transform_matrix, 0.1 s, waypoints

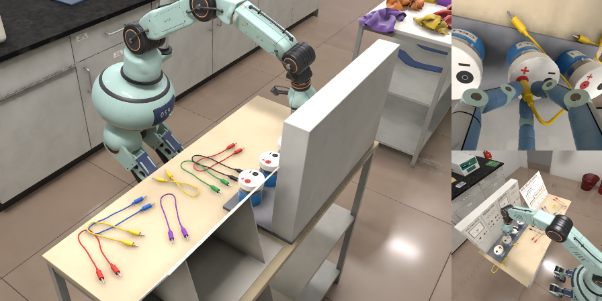R 636 -57 131, 11 24 -96, 40 88 26, 11, tips 0 -14 147, 12 7 147, -11 6 147. Base. Camera 1004 -1303 984, -37 70 -61, 88 48 2
matrix: -0.910 0.398 0.115 0.636 0.414 0.879 0.236 -0.057 -0.007 0.262 -0.965 0.131; gripper: 0.011; thumb: 0.000 -0.014 0.147; index: 0.012 0.007 0.147; middle: -0.011 0.006 0.147
base: 0.000 0.000 0.000

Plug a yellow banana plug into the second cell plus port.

matrix: -0.910 0.399 0.116 0.637 0.415 0.878 0.239 -0.057 -0.007 0.265 -0.964 0.129; gripper: 0.000; thumb: 0.000 0.005 0.134; index: -0.012 -0.007 0.128; middle: 0.012 -0.007 0.128
base: -0.001 0.000 0.000
